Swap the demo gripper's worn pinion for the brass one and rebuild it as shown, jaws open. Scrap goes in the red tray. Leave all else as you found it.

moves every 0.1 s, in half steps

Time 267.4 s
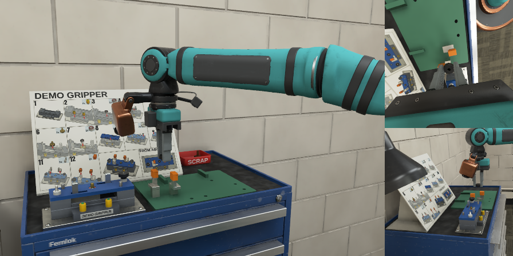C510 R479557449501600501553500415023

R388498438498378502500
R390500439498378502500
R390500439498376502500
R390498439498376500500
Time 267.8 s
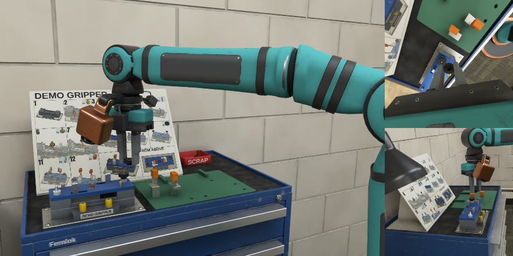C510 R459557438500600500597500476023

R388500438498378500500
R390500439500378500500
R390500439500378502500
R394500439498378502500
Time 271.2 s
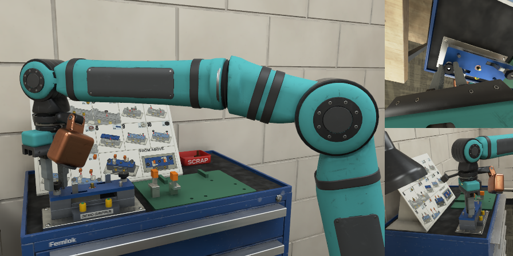C510 R425565420500600500564500577023

R502500500500624500500
R502500500500626500500
R502500498500626500500
R502500498500626500500
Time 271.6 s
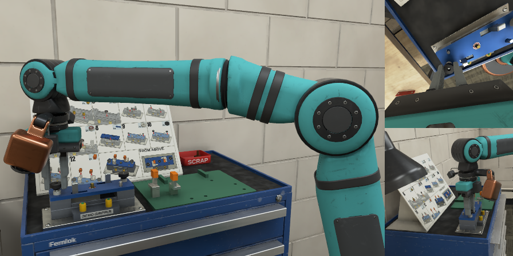C510 R425565420500600500599500511023

R502500498500626500500
R502500500500626500500
R502500500500626500500
R500500500502626500500
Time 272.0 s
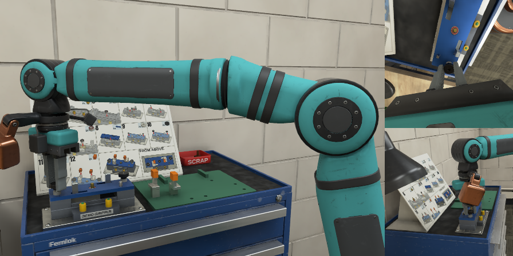C510 R425565420500600500578500438023

R500500500502628500500
R500500500502628500500
R500500500500626500500
R500500500502626500500
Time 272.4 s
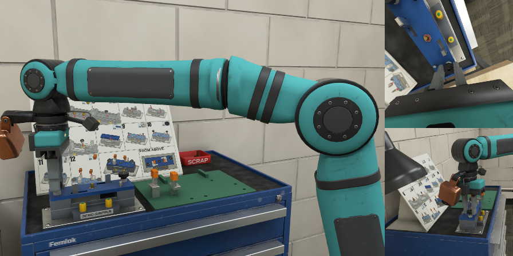C510 R425565420500600500511500401023

R500500500502626500500
R500500500502626500500
R500500500502626500500
R500500500500626500500
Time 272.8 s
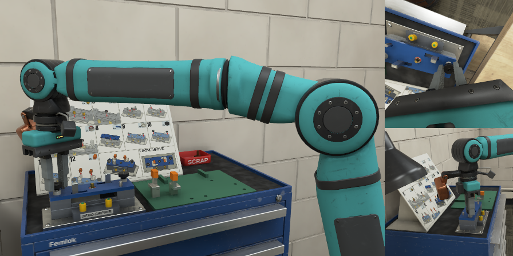C510 R425565420500600500438500422023

R500500500500626500500
R500500500502626500500
R502500500502628500500
R502500500500628500500
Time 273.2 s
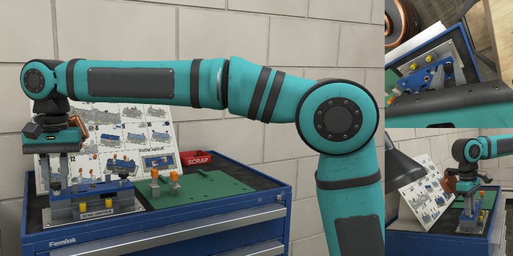C510 R425565420500600500401500489023

R502500500500626500500
R502500500500626500500
R502500500500626500500
R502500500500626498500
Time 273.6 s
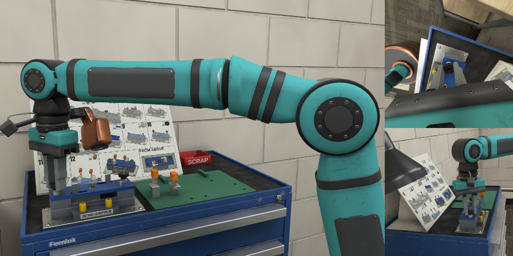C510 R425565420500600500422500562023

R502500500500626498500
R502500500500626500500
R502500500500620500500
R502500500500584500500
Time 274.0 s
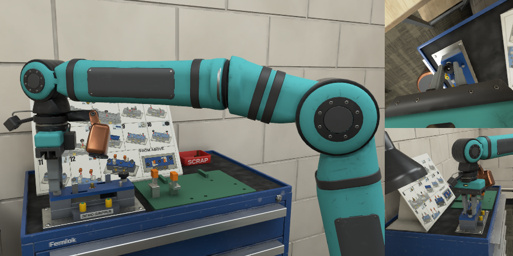C510 R425565420500600500488500599023

hold
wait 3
R502500500500500500515
R502500500500500500510
hold
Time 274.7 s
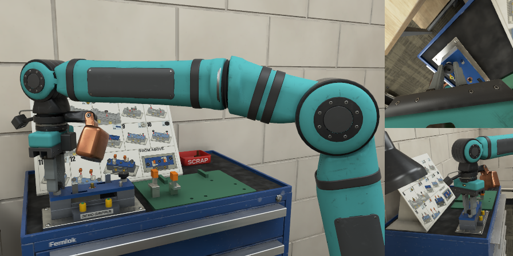C510 R425565420500600500505500600023

hold
hold
hold
hold
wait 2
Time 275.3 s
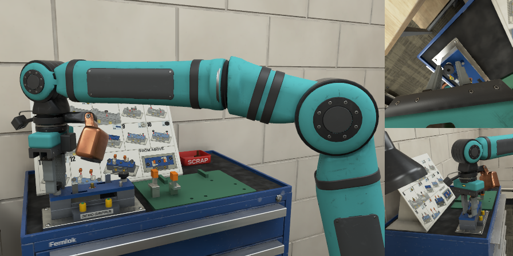C510 R425566420500600500505500600033

hold
R502496498500458500500
R502496498500414500500
R504496499500382500500
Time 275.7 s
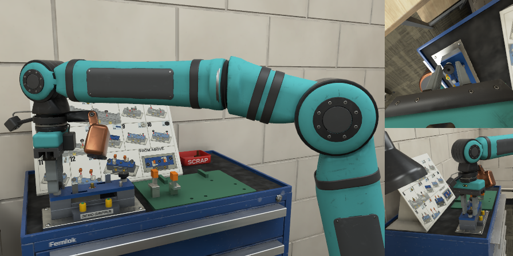C510 R425565420500600500474500597033

R504496501500376500500
R504496501500374500500
R502498500500374500500
R502498498500374500500
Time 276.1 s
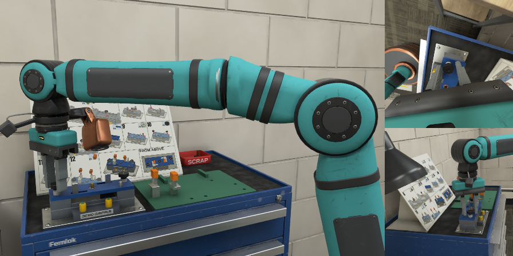C510 R425565420500600500413501550033

R502496498500374502500
R504496499500374502500
R504496501500376502500
R504498501500376500500
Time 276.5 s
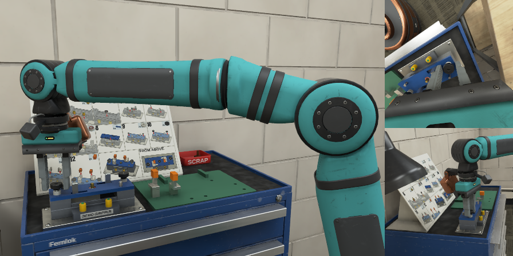C510 R425565420500600500403500474033

R502498500500376500500
R502498498500374502500
R502496498500374502500
R504496499500374502500
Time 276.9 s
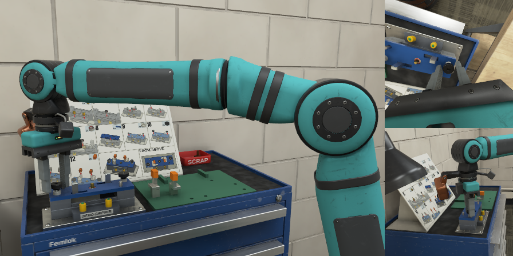C510 R425565420500600500451500413033

R504496501500376500500
R504496501500376500500
R502496500500376500500
R502498498500374502500
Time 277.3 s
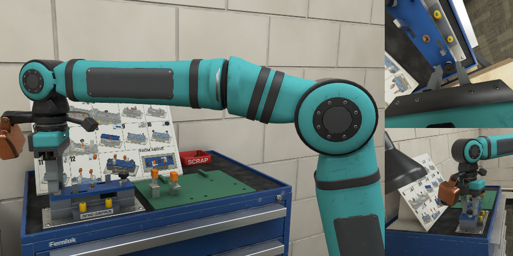C510 R425565420500600500526500403033

R502498498498374502500
R504496499498374500500
R504496501500374500500
R502498500500376500500
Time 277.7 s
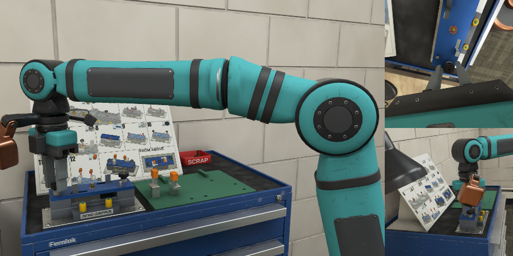C510 R425565420500600500587500451033

R502498500500376500500
R502498500500376500500
R504496501500374500500
R504496499500374500500
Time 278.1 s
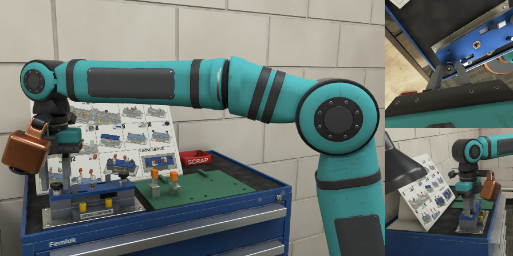C510 R425565420500600500596500526033

R504496499500382500500
R502498498500418500500
hold
hold
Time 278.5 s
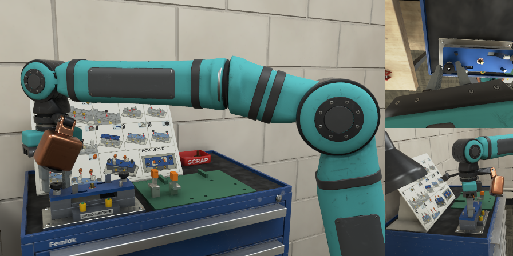C510 R425565420499600500575500566033

hold
hold
R504496501500500500467
hold
hold
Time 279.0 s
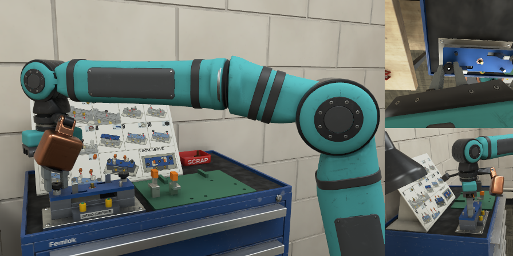C510 R425565420500600500575500566023

hold
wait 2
R502496500500544500500
R502498500500588500500
R502498500500618500500
